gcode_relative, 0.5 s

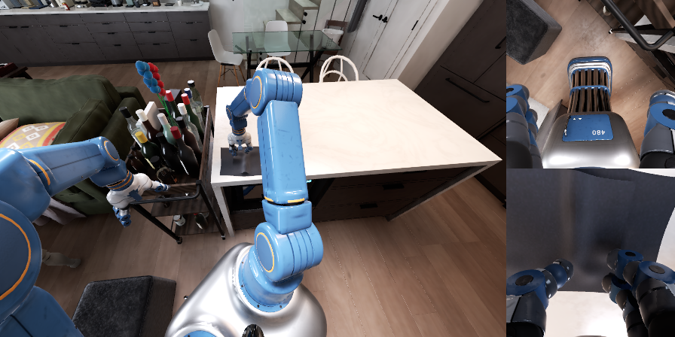R 446 -467 77, -1 0 -100, 74 67 -1, 31, tips 0 -29 118, 15 25 120, -16 24 120. L 447 -25 195, 0 0 -100, 0 -100 0, 115, tips 0 72 116, 15 -71 117, -15 -71 117. Camera 28 -58 684, 39 -47 -79, -77 -64 0

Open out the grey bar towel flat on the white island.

T1 G91 G1 X11.2 Y5.8 Z-13.1 A0.0 B0.0 C0.0 S57.0
T1 M100 (thumb) 0.0 -2.0 -0.2
